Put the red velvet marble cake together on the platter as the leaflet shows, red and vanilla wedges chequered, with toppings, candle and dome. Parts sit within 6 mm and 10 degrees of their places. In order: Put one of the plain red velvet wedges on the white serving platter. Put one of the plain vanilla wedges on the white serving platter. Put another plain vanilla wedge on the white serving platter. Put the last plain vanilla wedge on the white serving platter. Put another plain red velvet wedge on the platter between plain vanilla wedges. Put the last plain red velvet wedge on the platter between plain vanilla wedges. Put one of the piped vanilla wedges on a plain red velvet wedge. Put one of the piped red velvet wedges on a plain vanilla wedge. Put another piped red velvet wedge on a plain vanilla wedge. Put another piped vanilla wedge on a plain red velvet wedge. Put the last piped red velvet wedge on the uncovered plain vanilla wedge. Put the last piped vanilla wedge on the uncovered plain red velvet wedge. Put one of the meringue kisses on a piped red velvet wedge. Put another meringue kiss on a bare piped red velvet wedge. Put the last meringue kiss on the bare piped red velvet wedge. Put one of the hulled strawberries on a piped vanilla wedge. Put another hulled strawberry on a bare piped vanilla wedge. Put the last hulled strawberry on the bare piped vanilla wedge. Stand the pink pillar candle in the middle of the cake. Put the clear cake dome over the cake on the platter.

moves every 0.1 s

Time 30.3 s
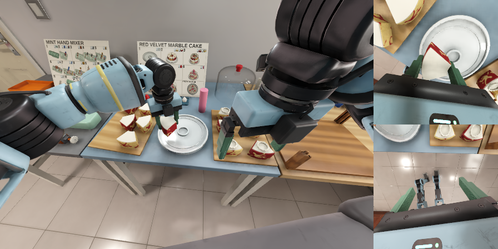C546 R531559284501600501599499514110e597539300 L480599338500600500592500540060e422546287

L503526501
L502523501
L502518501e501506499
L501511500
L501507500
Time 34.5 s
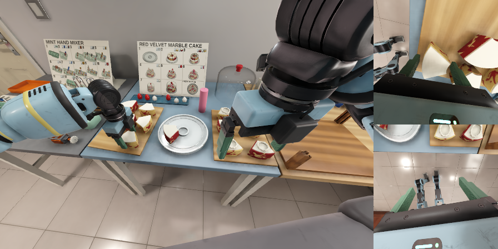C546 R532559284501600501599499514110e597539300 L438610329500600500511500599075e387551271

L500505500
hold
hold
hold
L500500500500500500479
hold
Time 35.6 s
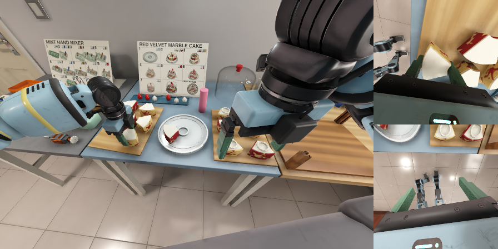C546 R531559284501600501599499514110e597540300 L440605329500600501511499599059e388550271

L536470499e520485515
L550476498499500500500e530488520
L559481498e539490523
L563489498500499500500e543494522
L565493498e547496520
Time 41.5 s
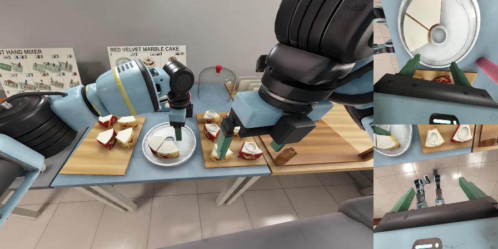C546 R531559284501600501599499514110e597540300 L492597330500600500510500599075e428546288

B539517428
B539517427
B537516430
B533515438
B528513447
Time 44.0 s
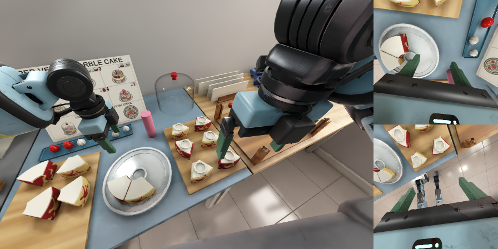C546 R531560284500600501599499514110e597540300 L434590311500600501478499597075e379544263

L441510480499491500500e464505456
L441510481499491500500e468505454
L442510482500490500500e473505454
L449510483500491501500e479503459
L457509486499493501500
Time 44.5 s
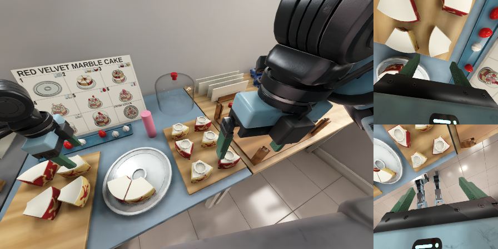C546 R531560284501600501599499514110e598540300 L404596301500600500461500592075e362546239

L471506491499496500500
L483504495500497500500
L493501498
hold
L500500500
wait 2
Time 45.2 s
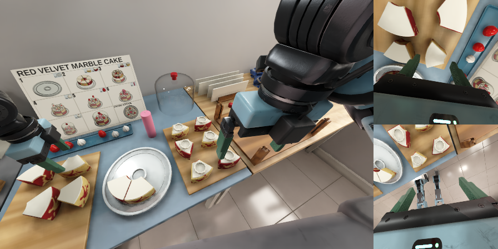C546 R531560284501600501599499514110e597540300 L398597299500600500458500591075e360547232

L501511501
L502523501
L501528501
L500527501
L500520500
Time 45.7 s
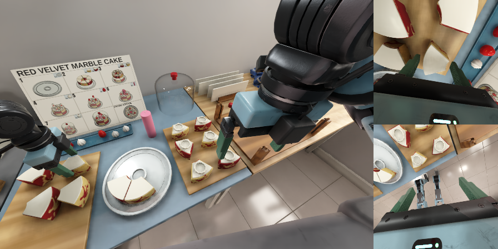C546 R531560284501600501599499514110e597540300 L398608299500600500458500591075e360550233

L500512500
L500505500
hold
L500500500
hold
L500500500500500500479
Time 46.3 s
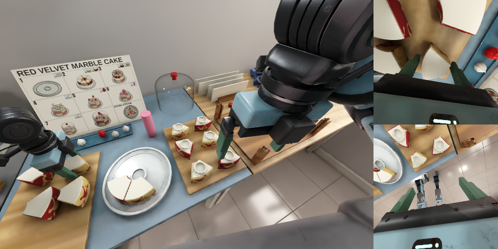C546 R531560284501600501599499514110e597540300 L398611299500600500458500591075e360552233

hold
hold
hold
L500498500
L502488500500502500493
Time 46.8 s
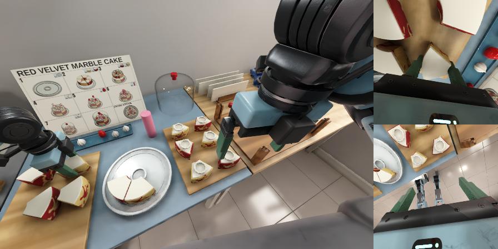C546 R531560284501600501599499514110e597540300 L398611299500600500458500591059e360551233

L504476499500506500504
L510471498500516500500e502488506
L517471498500526500500
L523478497500534500500
L527487497500539500500
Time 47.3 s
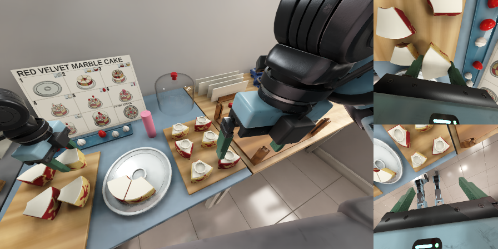C546 R531560284501600501599499514110e597540300 L405598298500600500494500600059e361547236

L527494497500541500500
L528497496499542500500e507499516
L528498496499541500500e508497517
L528498497500541500500e507498515
L528499497500541500500e509500517
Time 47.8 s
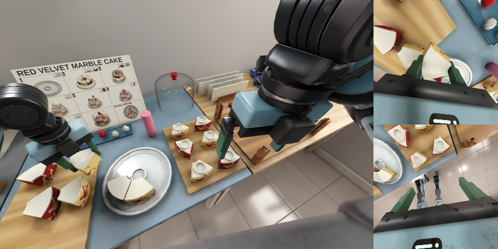C546 R531560284501600501599499514110e597540300 L420596297500600500566500575059e365547244

L527499496500541500500e509500517
L527500496500541500500e511500518
L527499497500540499500e511500517
L525499497500536499500
L520501497500529500500
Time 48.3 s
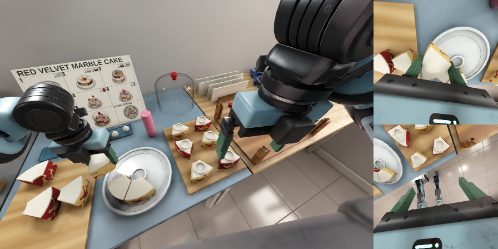C546 R531560284501600501599499514110e597540300 L435595295500600500600500510059e371547253

L512500498500519500500
L507500499500512500500
L503500500
L501500500500501500500
hold
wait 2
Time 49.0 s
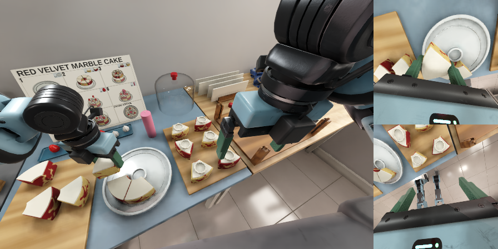C546 R531560284501600501599499514110e597540300 L439595294500600500599500490059e373547256

L502506501500501500500
L504513502
L504522501
L503527500
L504526500
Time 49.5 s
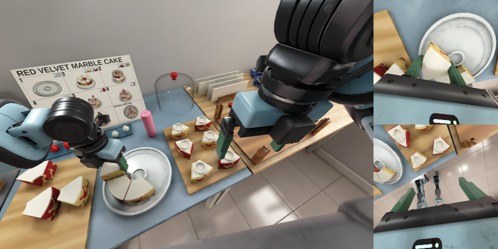C546 R531560284501600501599499514110e597540300 L440604295500600500599500489059e374551257

L506522499e503507503
L505515499
L502508500
L500504500
hold
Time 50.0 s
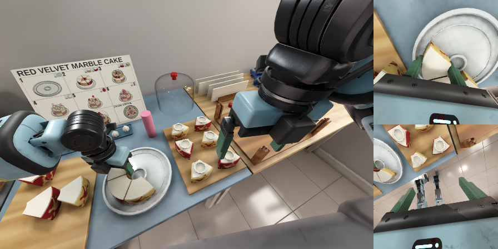C546 R531559284501600501599499514110e597540300 L442611294500600500599500489059e375554258

hold
hold
hold
L500500500
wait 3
L500500500500500500516
hold
hold
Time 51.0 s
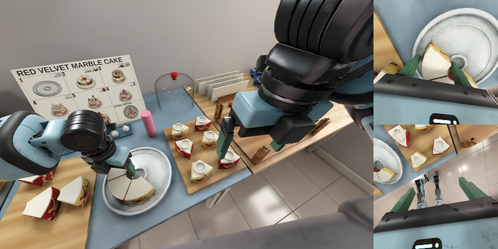C546 R531559284501600501599499514110e597540300 L442611294500600500599500489075e375554258

hold
L500496500
L499485500
L497475499
L493469496500498500500
L486471491500494500500
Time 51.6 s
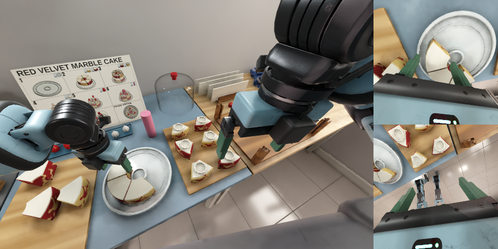C546 R531560284501600501599499514110e597540300 L441601294500600500599500490075e373550257

L473482485500489500500
L462492479500484500500
L455499474500482500500
L455502474500482500500e477496448
L461503478499484500500e482494452
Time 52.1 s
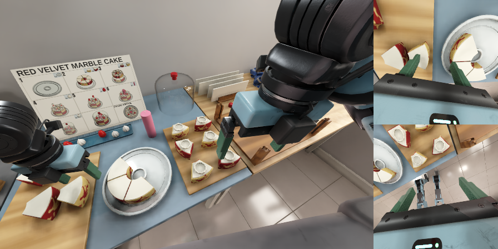C546 R531559284501600501599499514110e597540300 L423596284500600501599500515075e361547234

L471502484499488500500e488498463
L481501490500492500500
L490501494500495501500
hold
hold
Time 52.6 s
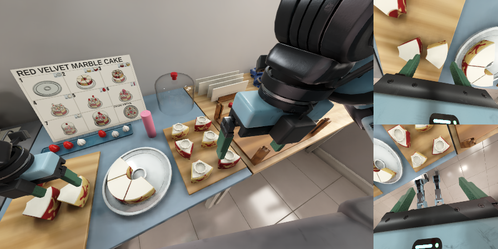C546 R531559284501600501599499514110e597540300 L411597277500600500595500532075e357546223

hold
hold
hold
L502510502
L505519504
L504524503
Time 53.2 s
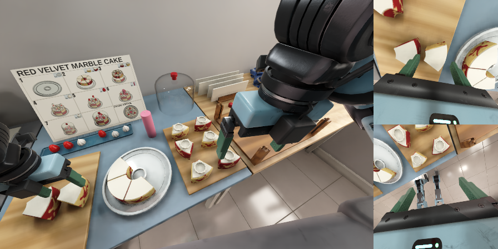C546 R531559284501600501599499514110e597540300 L412601278499600500595500532075e357548224

L501523501
L500517500
L500509500
L500504500
hold
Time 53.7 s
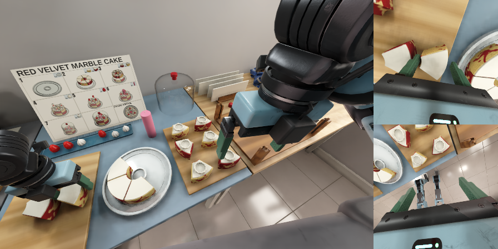C546 R531559284501600501599499514110e597540300 L413609278499600500595501532075e358550225

hold
hold
L500500500500500499479
hold
hold
hold
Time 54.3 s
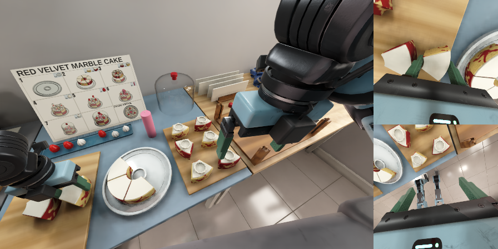C546 R531559284501600501599499514110e597540300 L413609278500600500595500532059e358550224

hold
L500500500500500500493
L501493500500500500504
L502482501
L509473505499497500500
L520470510499493500500
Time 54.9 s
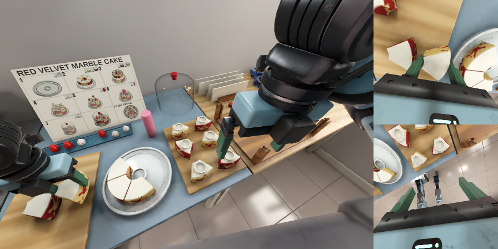C546 R531559284501600501599499514110e597540300 L416600280500600500594500535059e358549227

L533473517500489500500e515490542
L545481524500485500500e522491554
L552489527500483500500e529495559
L554494528500482500500e536497558
L554495529500481500500
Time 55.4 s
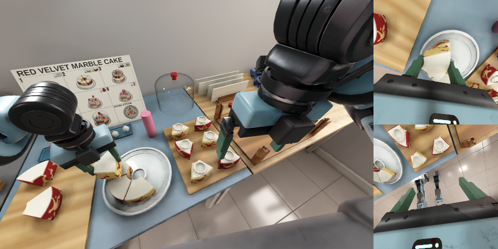C546 R531560284501600501599499514110e597540300 L441593293500600499579501561059e372545255

L554498528500481500500
L550500526501483499500
L543501522501486499500
L531502517500489500500
L519502510500493500500
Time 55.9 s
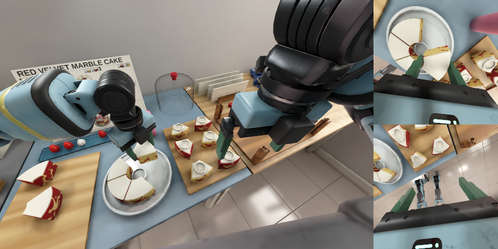C546 R531560284501600501599499514110e597540300 L464593305500600499560501580059e393545275

L509501505
L503500502501499499500
hold
hold
hold
hold
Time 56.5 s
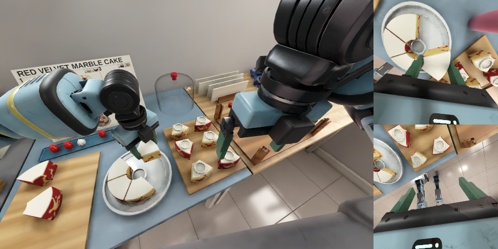C546 R531560284501600501599499514110e597540300 L465593306501600500559500581059e395546276

L499510500500498500500e498501499
L499520500500497500500
L498525499
L498525498
L498523498
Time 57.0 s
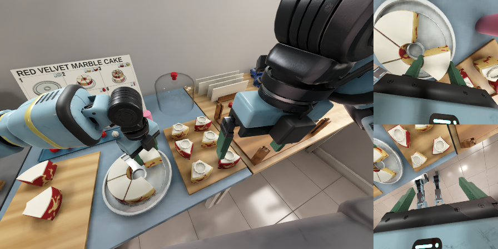C546 R531559284501600501599499514110e597540300 L464604305500600500557500582059e394550275

L499519498
L500512499
L500507500
hold
L500502500
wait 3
L500500500
hold
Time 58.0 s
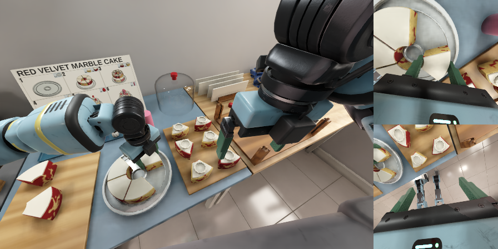C546 R531560284501600501599499514110e597540300 L464608305500600500557500582059e393553275

hold
hold
L500500500500500500516
hold
hold
hold
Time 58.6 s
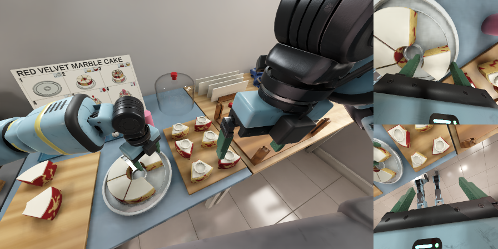C546 R531560284501600501599499514110e597540300 L464609305500600500557500582075e393553275

L500495500
L498482499
L493472497499501500500
L483472492499504501500
L470479485500507501500
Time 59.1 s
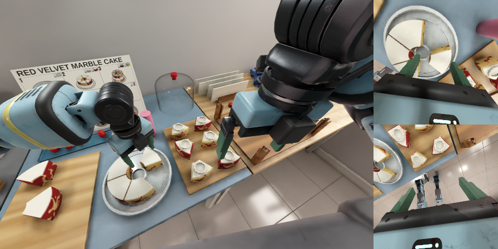C546 R531560284501600501599499514110e597540300 L459598302500600500560500580075e390548273

L456489478500511500500
L445497472500513500500e453496455
L441500470500514500500
L441501470500514500500
L442502471499514500500
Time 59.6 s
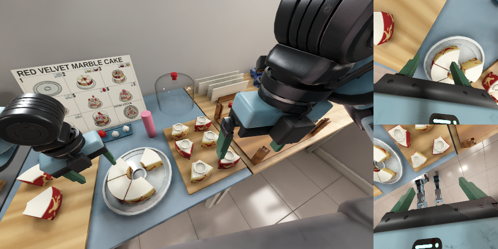C546 R531560284501600501599499514110e597540300 L429596287500600500578500563075e367547248

L442501471499514500500
L441501470500515500500
L444502471500514501500
L450502475499512501500
L460502481499510500500
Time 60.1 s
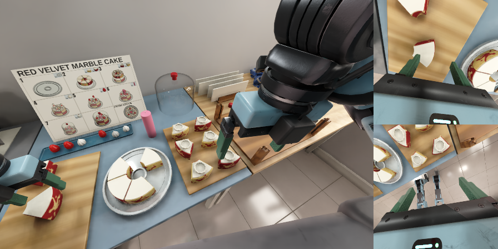C546 R531560284501600501599499514110e597540300 L400597272500600500591500542075e356546213

L474502487500507500500
L486501493
L495500498500501501500
hold
L500500500
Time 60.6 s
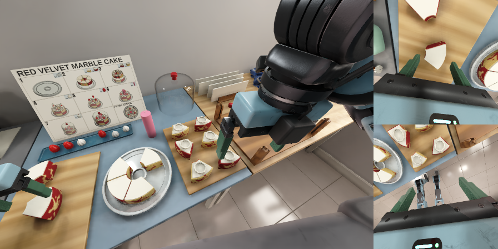C546 R531560284501600501599499514110e597540300 L395597269500600500593500537075e355545204

hold
hold
L499511500
L499523501
L499528500
L500526500
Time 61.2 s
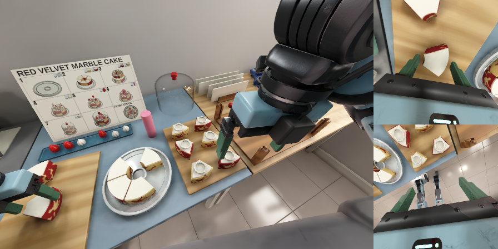C546 R531560284501600501599499514110e597540300 L394607269500600500593500537075e355546204

L500520500
L500512501
L500505500
hold
hold
L500500500500499500479
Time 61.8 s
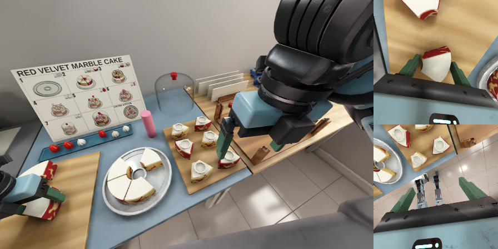C546 R531560284501600501599499514110e597540300 L394611269500600500593500537075e355547204

hold
hold
hold
L502493501500501500500
L506481502500501500493
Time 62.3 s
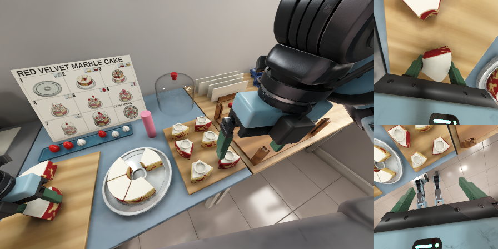C546 R531560284501600501599499514110e597540300 L394610270500600500593500538060e355547204

L517473505500503500500
L532472509500506500504e500497530
L546476513500508500500
L555482516500510500500
L560487517499511499500
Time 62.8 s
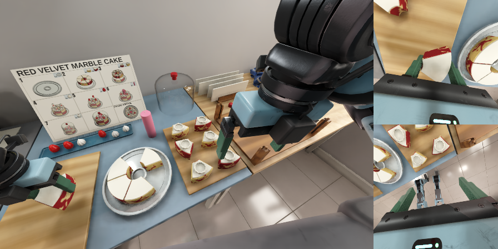C546 R531559284501600501599499514110e597540300 L414597275500600500596500526059e357546223

L562490517499511499500
L562492517500511500500e530498568
L562495517501510500500e537494564
L562497517500510499500
L562500517500511499500
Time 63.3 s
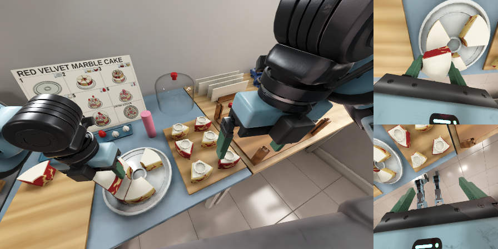C546 R531560284501600501599499514110e597540300 L447594285500600499600500507059e375545259

L558503516500511499500
L551504514500509500500
L538504511501506500500
L524503507501504499500
L512501503
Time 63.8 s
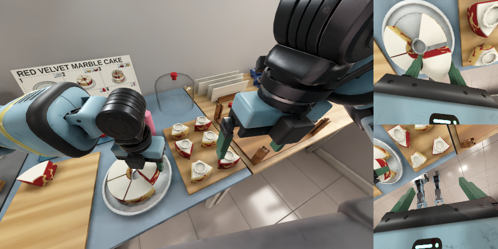C546 R531560284501600501599499514110e597540300 L471595291500600500600500492059e396547277

L504500501
L500500501
hold
hold
hold
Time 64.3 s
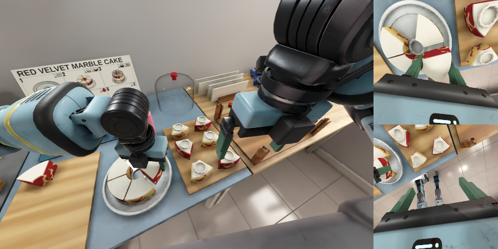C546 R531560284501600501599499514110e597540300 L472596292500600500600500492059e397547278

L501506500500501500500
L501513500e500504500
L500521500500501500500e498508499
L498526501
L495527501
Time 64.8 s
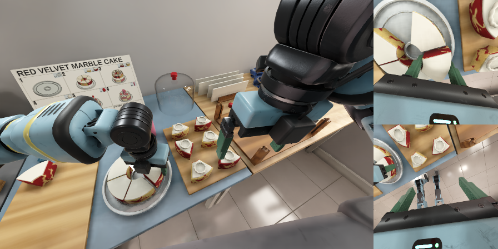C546 R531560284501600501599499514110e597540300 L472605292500600500600500490059e397551277

L494523501
L496516500
L498509500
hold
L500503500
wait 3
L500500500
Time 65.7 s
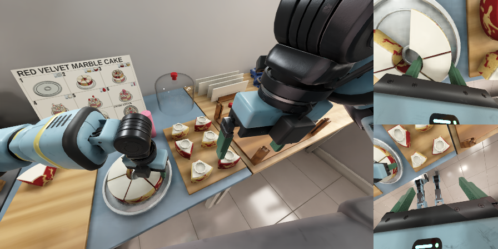C546 R531560284501600501599499514110e597540300 L471611292500600500600500490059e395555276

hold
hold
hold
L500500500500500500516
hold
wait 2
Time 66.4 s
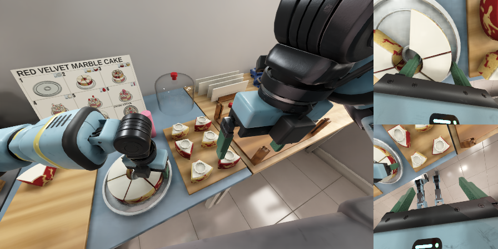C546 R531560284501600501599499514110e597540300 L471611292500600500600500490075e395555276

L500495500
L499483500
L497471500
L491464500500502500500
L481465500500504500500
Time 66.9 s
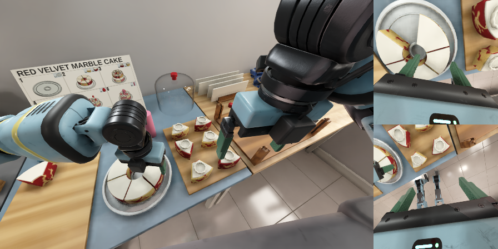C546 R531560284501600501599499514110e597540300 L469600292500600500599500489075e394550275

L465475500500506500500
L451487500500509501500e462491470
L442493500499510500500e459495462
L439495500499511500500e460498457
L437497500500511500500e463499453
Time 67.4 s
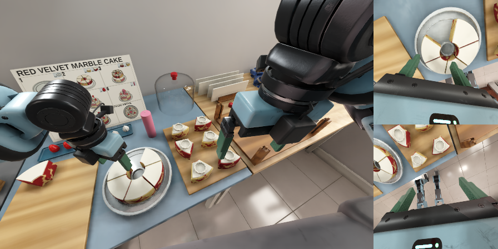C546 R531559284501600501599499514110e597540300 L442592292501600500596499473075e374545258

L439497500500511500500
L438497500500512501500
L438497500500512501500
L438496501500511500500
L438496501500511500500
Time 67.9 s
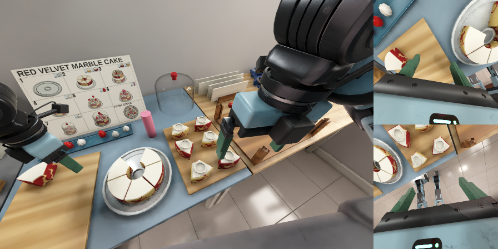C546 R531560284501600501599499514110e597540300 L409590292501600500588499453075e360546233

L438496501500511501500
L440497501500511501500
L441500501501511501500
L448505501501510500500e496497481
L464515500500507500500
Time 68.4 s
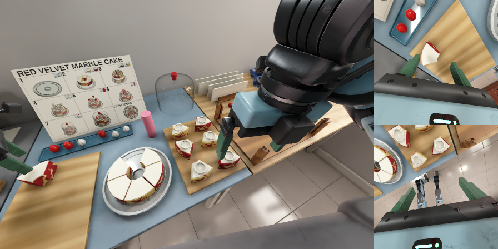C546 R531560284501600501599499514110e597540300 L377590292501600500577499437075e356545219

L479520500500504501500
L490518501
L496511501
L500506500
hold
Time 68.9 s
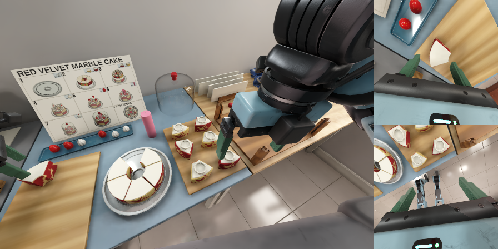C546 R531560284501600501599499514110e597540300 L371597292500600500575500434075e356547217

hold
hold
hold
L505510498500497500500
L509520497500495500500
L507527497500496500500
